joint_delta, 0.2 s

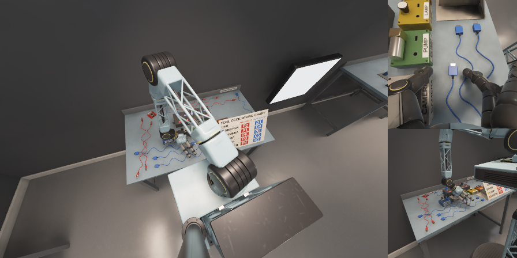R joints -13 65 9 119 -68 46 -78, 470 2 901, -15 -63 -76, -97 24 -2, 70, tips 0 -58 175, 30 125 157, 0 35 178, -30 125 157. Torso joints 757. Camera 3 176 1894, 49 -21 -85, -40 -92 0

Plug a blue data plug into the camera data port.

R503508502494507504488480t500513501i500500500m500495500r500500500
